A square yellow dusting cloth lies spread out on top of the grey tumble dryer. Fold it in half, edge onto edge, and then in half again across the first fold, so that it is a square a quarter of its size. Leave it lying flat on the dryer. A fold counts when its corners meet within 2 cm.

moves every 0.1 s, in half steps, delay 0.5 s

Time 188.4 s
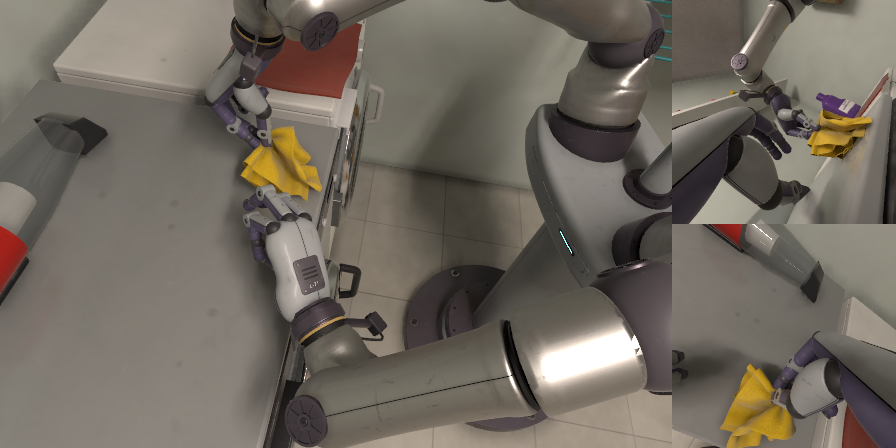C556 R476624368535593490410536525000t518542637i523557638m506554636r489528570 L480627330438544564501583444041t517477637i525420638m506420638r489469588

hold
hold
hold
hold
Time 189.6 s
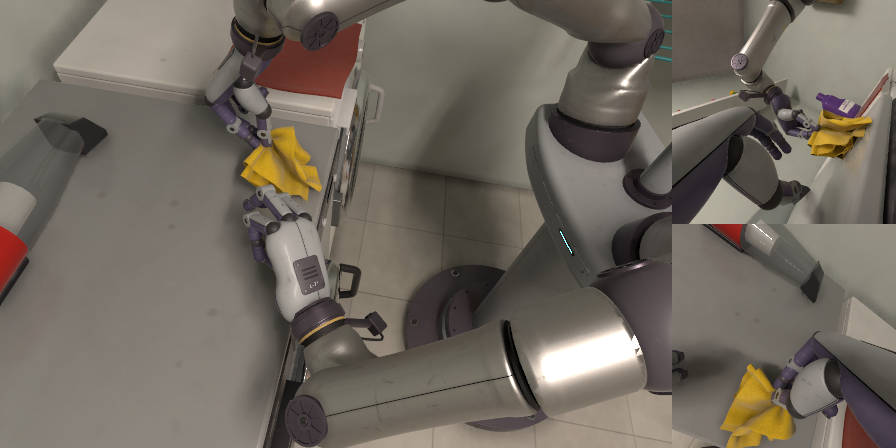C556 R476624368535593490410536525000t518542637i523557638m505554636r489528570 L480627330438544564501583444041t517477637i525420638m506420638r489469588

hold
hold
hold
hold
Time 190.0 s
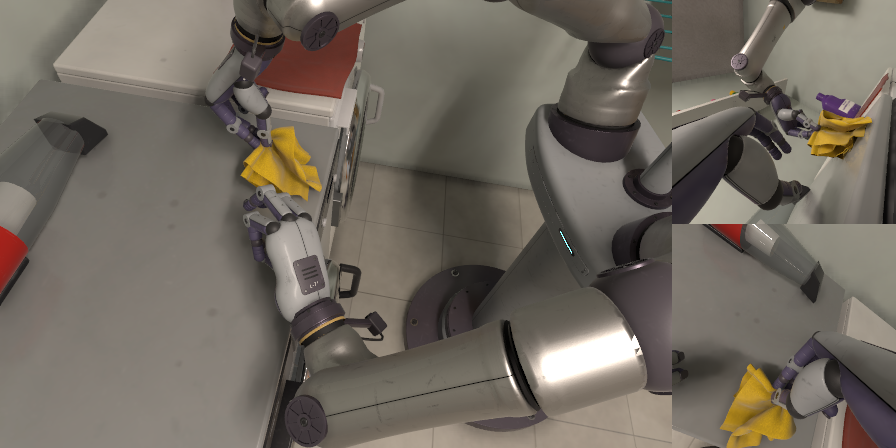C556 R476624368535593490410536525000t518542637i523557638m505554636r489528570 L480627330438544564501583444041t517477637i525420638m505420638r489469588

hold
R508484496500492504500
R518466494498486508500
R534452488498482512500 L502500500
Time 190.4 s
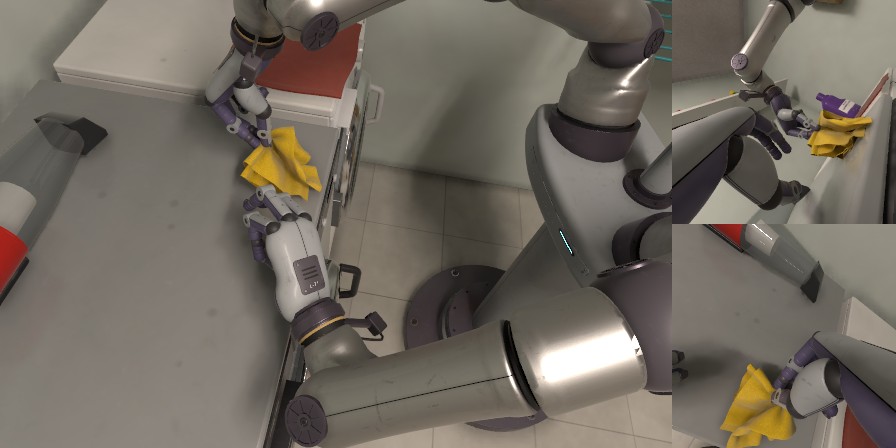C556 R476624368535593490410536525000t518542637i523557638m505554636r489528570 L480627330438544564501583444041t517477637i525420638m505420638r489469588

R546450484498478514500
R558454479498476514500
R564464477496476514500
R568474473496476514500
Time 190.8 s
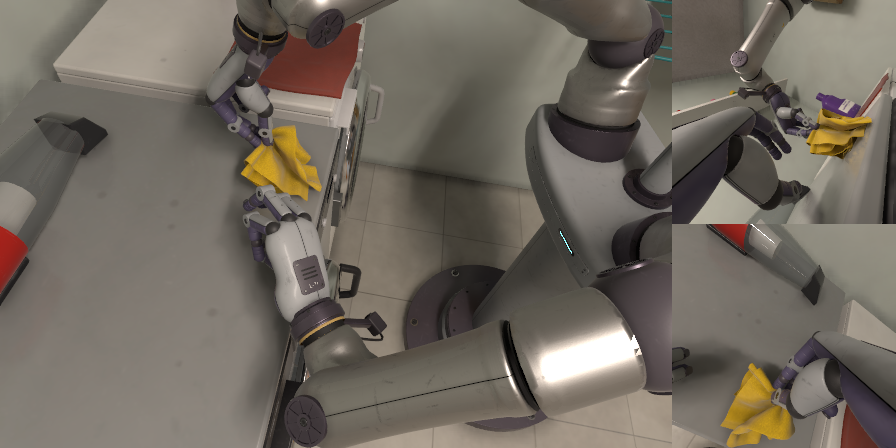C556 R478621367532594492408533521000t518542637i523557638m506554636r489528570 L480627330438544565501583444041t517477637i525420638m506420638r489469588

R570482475498476514500
R568492475498476514500
R558498479496478512500
R548502482496480510500
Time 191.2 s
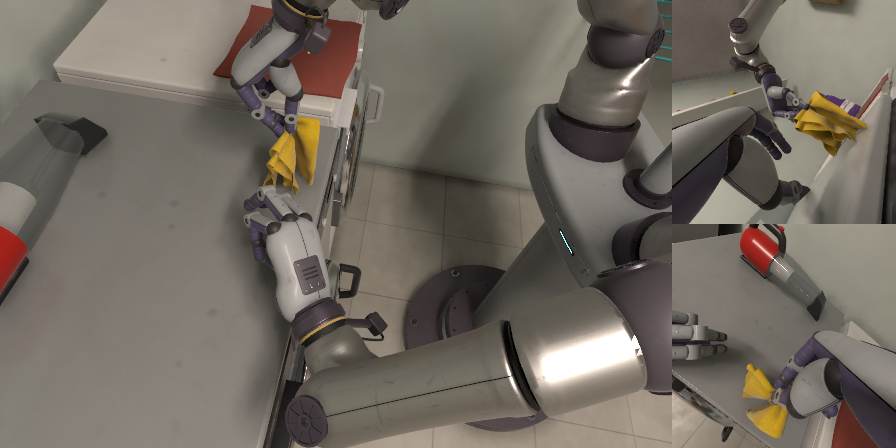C556 R489611363523597495403523503000t518542637i523557638m506554636r489528570 L480627330438544565501583444041t517477637i525420638m505420638r489469588

R534504488498484508500
R518504494500490504500
Rm500484490
hold
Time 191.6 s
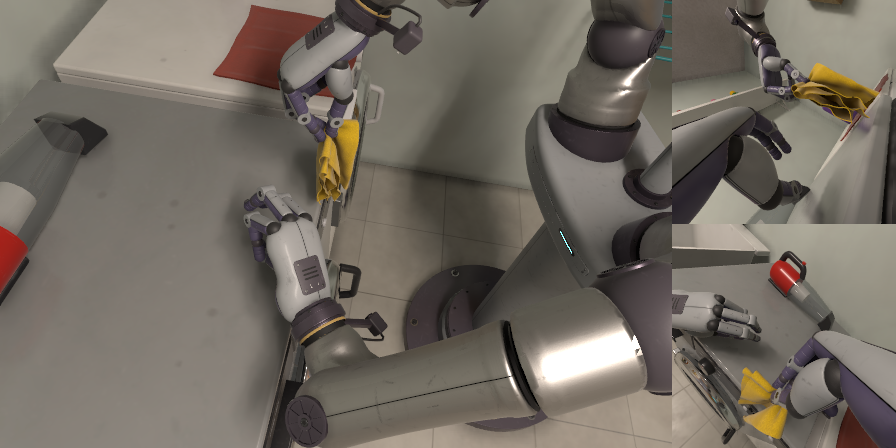C556 R503609357513599496402513486000t519542637i523557638m505553636r489528570 L480627330438544565501583444041t517477637i525420638m505420638r489469588

hold
Ri498476489
hold
hold
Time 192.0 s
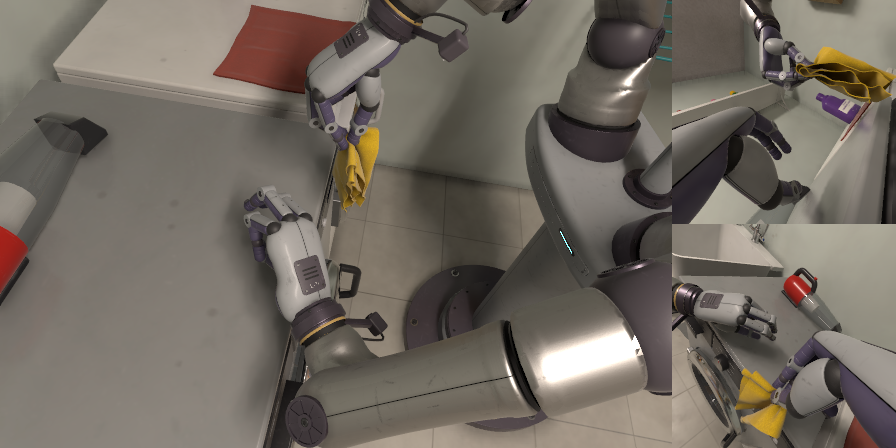C556 R507609356510599497403509478000t519542637i523557638m506553636r489528570 L480627330438544565501583444041t517477637i525420638m506420638r489469588

hold
hold
hold
hold
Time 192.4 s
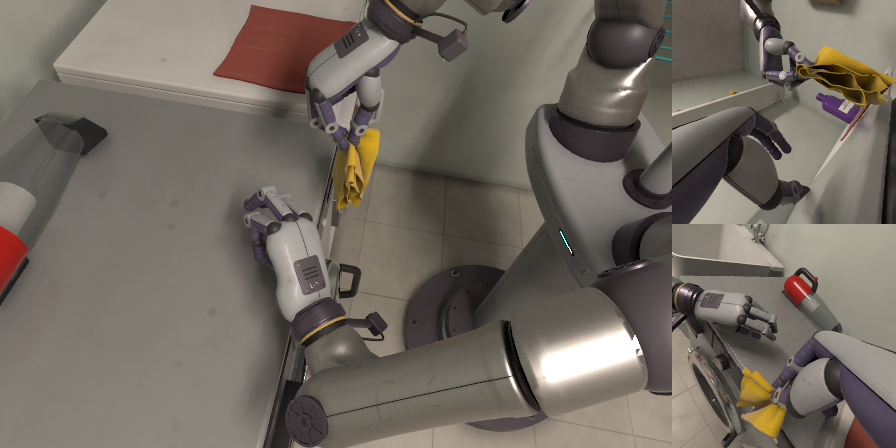C556 R507609356510599497403509478000t519542637i523557639m505552636r489528570 L480627330438544564501583444041t517477637i525420638m505420638r489469588

hold
hold
hold
hold
